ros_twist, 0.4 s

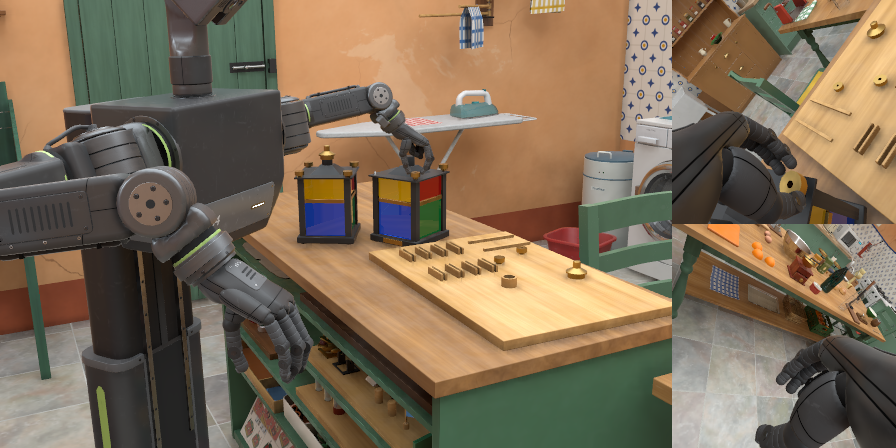R 415 -342 227, 0 0 -100, 94 34 0, 40, tips 13 13 104, 18 66 105, 3 66 106, -10 66 102, -23 68 92. L 95 746 205, 0 0 -100, -83 -56 0, 21, tips 11 -22 104, 19 -54 105, 5 -58 105, -9 -36 47, -18 -35 43. Base. Camera 848 -928 572, -49 83 -26, 87 50 -3

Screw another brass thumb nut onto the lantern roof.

right_twist: {linear: {x: -0.001, y: 0.000, z: 0.000}, angular: {x: 0.00, y: 0.00, z: 0.00}}
right_gripper: {position: 0.040}
right_thumb: {thumb_x: 0.000, thumb_y: 0.000, thumb_z: 0.000}
right_index: {index_x: 0.000, index_y: 0.000, index_z: 0.000}
right_middle: {middle_x: 0.000, middle_y: 0.000, middle_z: 0.000}
right_ring: {ring_x: 0.000, ring_y: 0.000, ring_z: 0.000}
right_little: {little_x: 0.000, little_y: 0.000, little_z: 0.000}
left_twist: {linear: {x: 0.183, y: 0.025, z: -0.029}, angular: {x: -0.01, y: 0.00, z: 0.53}}
left_gripper: {position: 0.039}
left_thumb: {thumb_x: 0.002, thumb_y: 0.022, thumb_z: 0.000}
left_index: {index_x: 0.003, index_y: -0.025, index_z: 0.000}
left_middle: {middle_x: 0.000, middle_y: -0.020, middle_z: 0.000}
left_ring: {ring_x: 0.001, ring_y: 0.004, ring_z: 0.011}
left_little: {little_x: 0.000, little_y: 0.004, little_z: 0.009}
cmd_vel: {linear: {x: 0.000, y: 0.000}, angular: {z: 0.000}}
